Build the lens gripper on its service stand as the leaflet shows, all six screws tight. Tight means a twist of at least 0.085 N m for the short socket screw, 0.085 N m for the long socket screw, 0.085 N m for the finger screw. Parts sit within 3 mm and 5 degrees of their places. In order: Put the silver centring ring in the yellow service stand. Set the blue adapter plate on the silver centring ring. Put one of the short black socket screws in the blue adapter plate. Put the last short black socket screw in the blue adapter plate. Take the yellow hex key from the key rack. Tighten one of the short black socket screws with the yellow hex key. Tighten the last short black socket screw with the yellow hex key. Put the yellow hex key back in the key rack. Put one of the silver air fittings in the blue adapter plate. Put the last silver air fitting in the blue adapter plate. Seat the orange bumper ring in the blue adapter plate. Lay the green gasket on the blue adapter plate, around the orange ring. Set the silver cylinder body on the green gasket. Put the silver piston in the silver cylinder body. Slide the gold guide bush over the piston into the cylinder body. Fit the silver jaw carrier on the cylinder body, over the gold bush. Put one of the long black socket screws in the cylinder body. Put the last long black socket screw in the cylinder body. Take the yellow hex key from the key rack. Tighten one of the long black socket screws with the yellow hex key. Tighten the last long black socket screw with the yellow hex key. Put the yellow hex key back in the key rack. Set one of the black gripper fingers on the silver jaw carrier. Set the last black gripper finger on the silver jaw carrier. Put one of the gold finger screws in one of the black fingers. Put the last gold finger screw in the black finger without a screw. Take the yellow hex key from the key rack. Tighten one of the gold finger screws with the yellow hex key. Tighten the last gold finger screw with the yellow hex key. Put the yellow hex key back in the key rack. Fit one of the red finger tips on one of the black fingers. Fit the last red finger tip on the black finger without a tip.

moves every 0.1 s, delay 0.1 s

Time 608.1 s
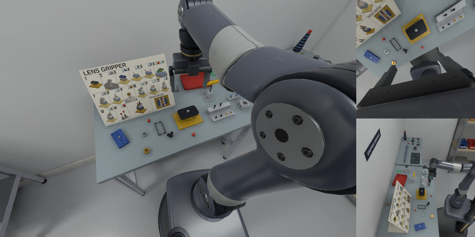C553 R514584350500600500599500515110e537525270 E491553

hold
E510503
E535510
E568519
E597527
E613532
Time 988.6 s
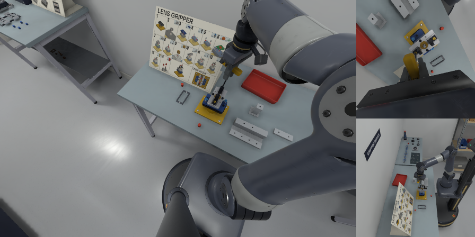C564 R553601348499600500421499439017e552525266 E530564

R501495499500465501500
R501498499500450501500
R501499499501444500500
R501499499501442500500
R500499500500442500500
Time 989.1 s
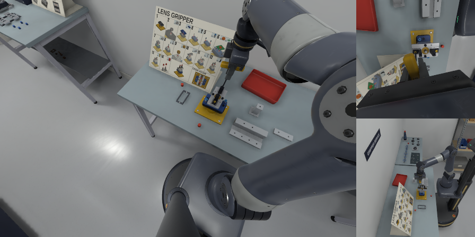C564 R553600348499600500482499402017e552524266 E530564

R500500500500442500500
R501500500500442501500
R501500499500442501500
R500500498501442500500
R500499499501443500500
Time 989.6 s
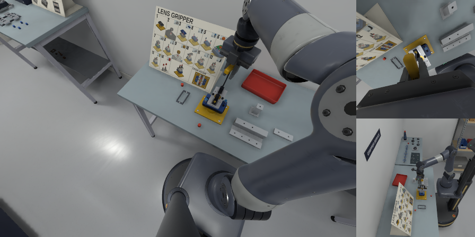C564 R553600348499600499579501439017e552525266 E530564

R501499500500442500500
R501499500500441500500
R500500498501441500500
R500500498501442500500
R500499499500442500500
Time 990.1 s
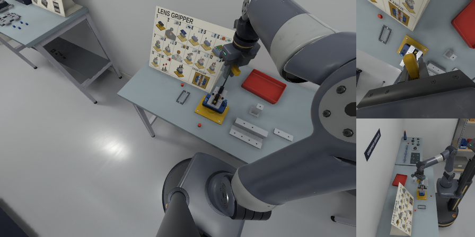C564 R553600348499600500590501543017e552524266 E530564

R500499500500443500500
R500499500500442500500
R501500498501441500500
R501500498501441500500
R501499499500441500500
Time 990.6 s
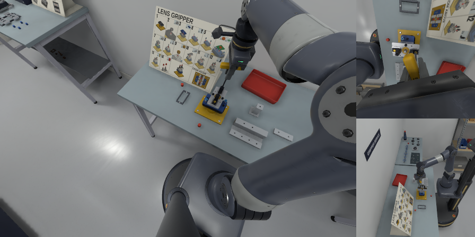C564 R553600348499600500503500600017e552524266 E530564

R500499499500441500500
R501499499500442501500
R501499499501443501500
R501500499501446500500
R501502499500469500500
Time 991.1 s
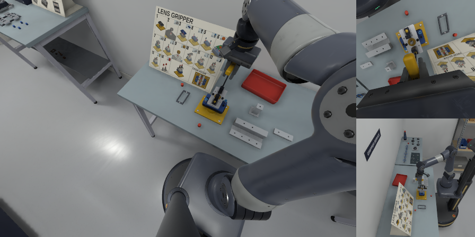C564 R553600348499600500412499548017e552524265 E530564

R500503499500495500500
R500502499500513500500
R500500499500523500500
R500500499500538500500
R501500499499551501500
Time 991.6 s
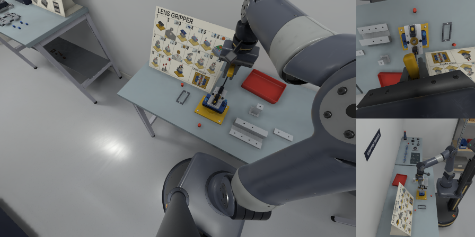C564 R553601348499600500408499540017e552524266 E530564

R501500499499555501500
R500500499499557500500
R499500499499558499500
R500500499500556500500
R501500499500557501500
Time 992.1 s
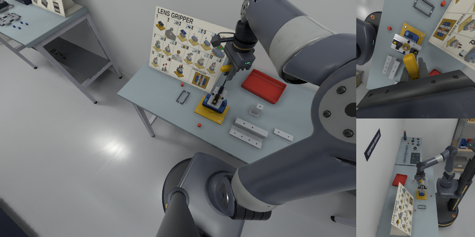C564 R553601348500600500487500599017e552525266 E530564

R501500499500557501500
R500500499499557500500
R500500499499556500500
R500500500499557500500
R501500499500558501500
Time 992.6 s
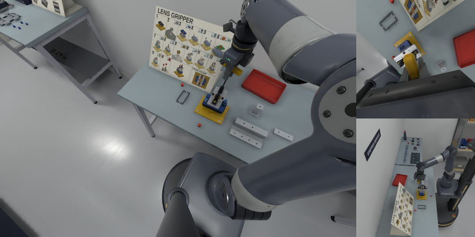C564 R553602348500600500581500559017e552525266 E530564

R500499499500557500500
R500499499500557500500
R501499499499557501500
R501499498500557501500
R500499498500557500500
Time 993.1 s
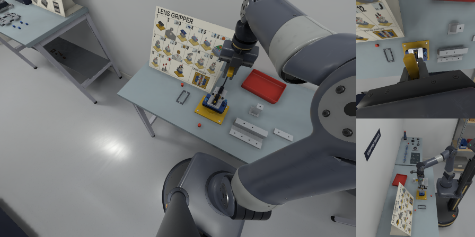C564 R553602348499600500590500456017e552525266 E530564

R500499499499556500500
R501499499499556501500
R501499499499558501500
R500499498500558500500
R500499498500557500500
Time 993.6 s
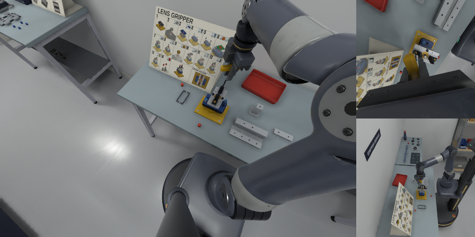C564 R554602348499600500504500400017e552525266 E530564

R500499499499557500500
R500499499499553500500
R500499499499533500500
R500499498500512500500
hold
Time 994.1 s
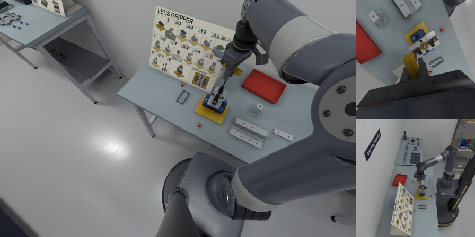C564 R553602348499600500422499437017e552525266 E530564

hold
R501497499500492501500
R501495499500481501500
R500495499500465500500
R501498499500451500500
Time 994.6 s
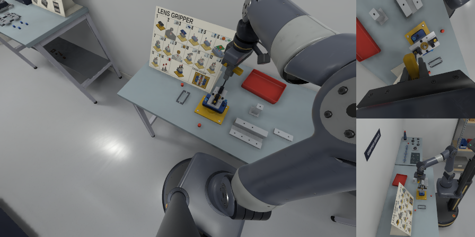C564 R553601348499600500430499428017e552524265 E530564

R501499500500444500500
R501499499501442500500
R500499499501442500500
R500500500500443500500
R500500500500443500500
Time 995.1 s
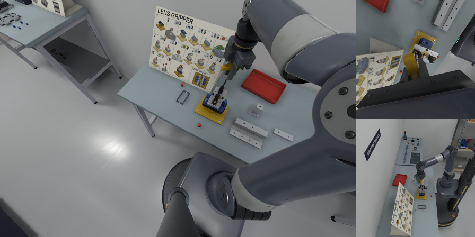C564 R553600348499600500526500403017e552524265 E530564

R501500500500442501500
R501499499500441501500
R501499499501442500500
R500499499501442500500
R500500499500442500500
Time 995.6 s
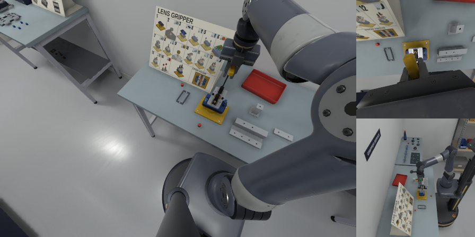C564 R554600348499600500598501478017e552525266 E530564

R500500499500442500500
R500499499501441500500
R500499499501441500500
R500499499500441500500
R501500499500442500500
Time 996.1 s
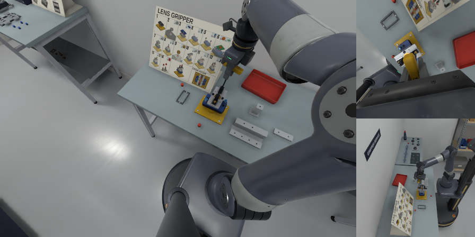C564 R553600348499600500564501577017e552524266 E530564

R501500499501442500500
R501499498501442500500
R500499499500441500500
R500499499500441500500
R501500500500442501500
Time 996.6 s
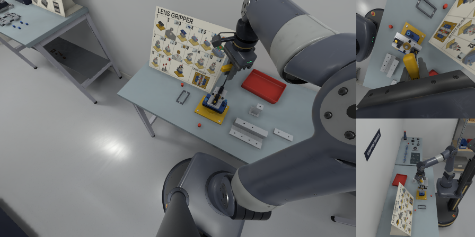C564 R553600348500600500460500592017e552524266 E530564

R502500498501443501500
R501500498501446500500
R500501499500469500500
R500503500500494500500
R501502500500512500500
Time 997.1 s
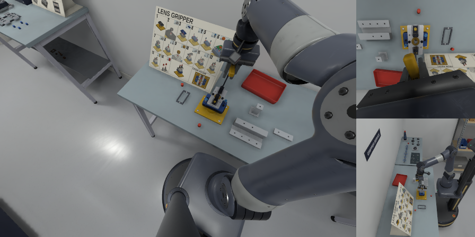C564 R553601347499600500403499523017e552524266 E530564

R500500499500524500500
R500500498500539500500
R500500498500550500500
R501500499499555501500
R501500499499557501500
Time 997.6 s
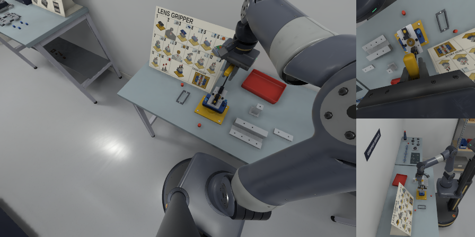C564 R553602348500600501429499571017e552524265 E530564

R500500499499557500500
R500500499499557500500
R500500499499557500500
R500500499499557500500
R500500499499557500500
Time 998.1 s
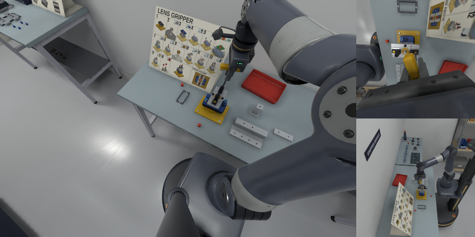C564 R553602348499600500529500596017e552524266 E530564

R501499499499557501500
R501499499500557501500
R500499499500557500500
R501499499499557500500
R500499499499557500500
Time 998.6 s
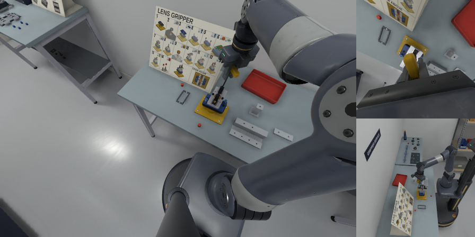C564 R553602348499600500598501520017e552525266 E530564

R500499498500557500500
R500499498500557500500
R501500499499557501500
R501500499499558501500
R500499499499557500500
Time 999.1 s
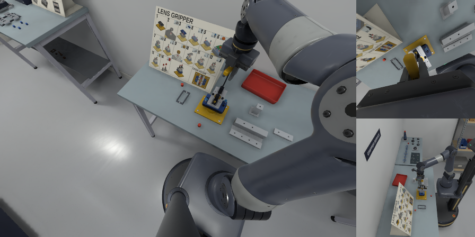C564 R553602348499600500564500423017e552525266 E530564

R500499498500556500500
R500499498500557500500
R500499498500558500500
R500499499499558500500
R501499499499553501500
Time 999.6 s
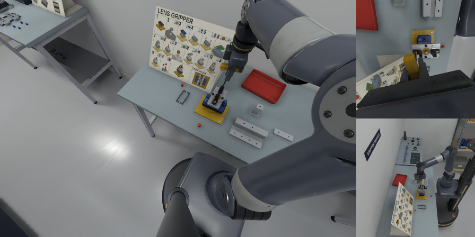C564 R553602348499600500462500408017e552524266 E530564

R501499498500532501500
R500499498500512500500
hold
hold
R500497499499492500500
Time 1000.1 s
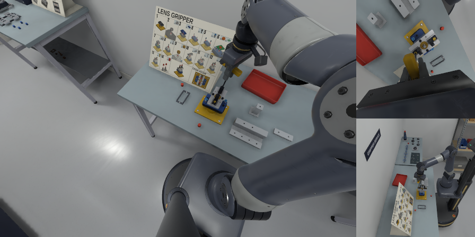C564 R553602347499600500421500438017e552524265 E530564

R500494499499482500500
R501495499500465501500
R501498499501450501500
R501500499501443500500
R501500500500442500500
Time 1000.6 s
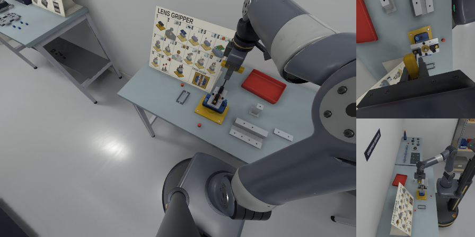C564 R553600347499600500461499408017e552524266 E530564

R500499500500443500500
R500499500500443500500
R500499499501442500500
R501500500500442501500
R501500499500442501500
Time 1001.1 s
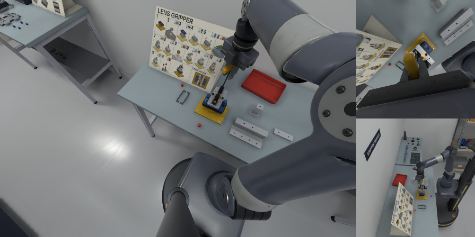C564 R553601348499600500564500423017e552525266 E530564

R501500499500441500500
R501499498501441500500
R500499499501442500500
R500499500500442500500
R500499499500442500500
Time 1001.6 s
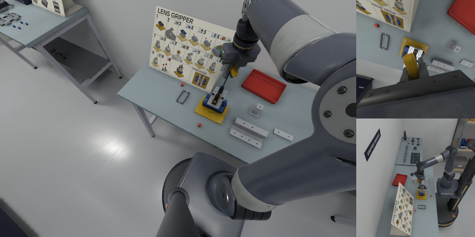C564 R553601348499600500597501522017e552524266 E530564

R500500499500442500500
R500500498501442500500
R501499499501442501500
R501499499500442500500
R501500499500441500500
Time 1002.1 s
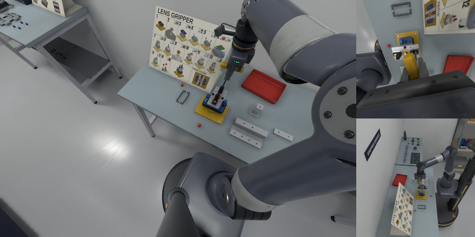C564 R553601348499600500525500597017e552524266 E530564

R500500499500442500500
R501499499501442500500
R500499499501442500500
R501499499500442501500
R501500499500446501500
